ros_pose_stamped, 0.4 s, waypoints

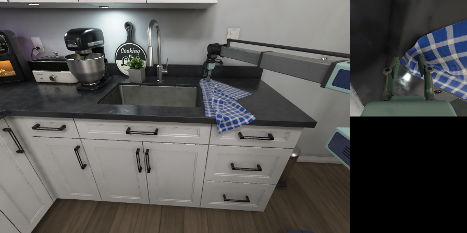R 968 556 942, 26 10 -96, -90 -33 -28, 46. Base. Camera -342 736 1314, 87 5 -50, 6 -100 1
pose: {position: {x: 0.9681, y: 0.5560, z: 0.9421}, orientation: {x: -0.811, y: 0.568, z: -0.081, w: 0.116}}
gripper: {position: 0.0462}
base: {forward: 0.0000, left: 0.0000, turn_left: 0.000}

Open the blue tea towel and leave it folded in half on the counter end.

pose: {position: {x: 0.9606, y: 0.5530, z: 0.9644}, orientation: {x: -0.812, y: 0.566, z: -0.082, w: 0.114}}
gripper: {position: 0.0458}
base: {forward: 0.0000, left: 0.0001, turn_left: 0.000}
